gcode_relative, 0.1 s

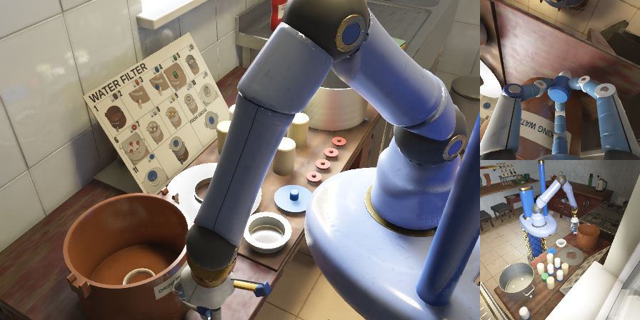R 252 350 79, 28 -14 -95, -5 99 -16, 31, tips 0 -23 146, 21 12 146, -20 12 146. Base. Camera -144 671 805, 54 -57 -62, -73 -68 -1

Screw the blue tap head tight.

G91 G1 X0.0 Y0.0 Z0.0 A0.0 B0.0 C0.0 S17.8
M100 (thumb) 0.0 -10.3 4.5
M100 (index) 11.7 6.4 6.3
M100 (middle) -12.3 7.7 7.0
